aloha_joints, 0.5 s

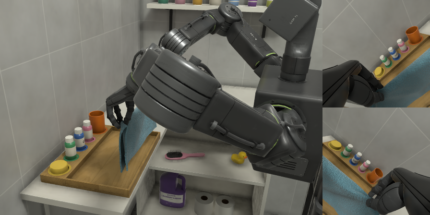R joints 130 28 -111 114 85 -66 80, 485 -29 193, 0 0 -100, 99 14 0, 0, tips 16 28 105, 19 43 106, 3 39 104, -11 38 102, -23 40 92. L joints 141 51 -121 128 83 -73 83, 456 177 192, 0 -1 -100, -99 -14 0, 1, tips 10 -29 105, 18 -42 105, 4 -43 106, -11 -39 102, -23 -39 92. Torso joints 643. Base. Camera 91 804 538, 34 -86 -39, -93 -38 2
[2.463, 0.882, -2.118, 2.235, 1.455, -1.272, 1.449, 0.02, 0.010, -0.029, 0.105, 0.018, -0.042, 0.105, 0.004, -0.043, 0.106, -0.011, -0.039, 0.102, -0.023, -0.039, 0.092, 2.276, 0.482, -1.938, 1.984, 1.489, -1.154, 1.391, 0.01, 0.016, 0.028, 0.105, 0.019, 0.043, 0.106, 0.003, 0.039, 0.104, -0.011, 0.038, 0.102, -0.023, 0.040, 0.092, 0.643, 0.000, 0.000, 0.000]

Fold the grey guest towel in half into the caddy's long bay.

[2.465, 0.883, -2.118, 2.237, 1.456, -1.274, 1.450, 0.00, 0.014, -0.046, 0.099, 0.017, -0.033, 0.102, 0.004, -0.038, 0.104, -0.011, -0.038, 0.102, -0.023, -0.039, 0.092, 2.278, 0.483, -1.937, 1.987, 1.489, -1.154, 1.392, 0.00, 0.014, 0.044, 0.099, 0.017, 0.033, 0.101, 0.003, 0.039, 0.103, -0.011, 0.038, 0.102, -0.023, 0.040, 0.092, 0.643, -0.002, 0.000, 0.012]
